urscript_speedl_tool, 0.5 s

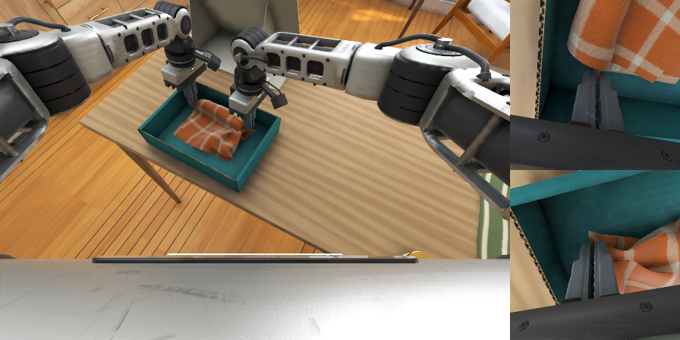R -16 480 382, -4 100 -8, -49 -9 -87, 2. L -180 480 472, -4 100 -8, -49 -9 -87, 2. Base. Head 0 63. Camera 521, 0 89 45, 100 0 0

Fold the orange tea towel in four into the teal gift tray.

speedl(in_tool([0.000, -0.009, 0.008, 0.00, 0.00, 0.00]), a=5) # right
rq_move(245) # right
speedl(in_tool([0.000, -0.009, 0.007, 0.00, 0.00, 0.00]), a=5) # left
rq_move(255) # left
set_base([0.000, 0.000, 0.000])
set_head([0.00, 0.00])
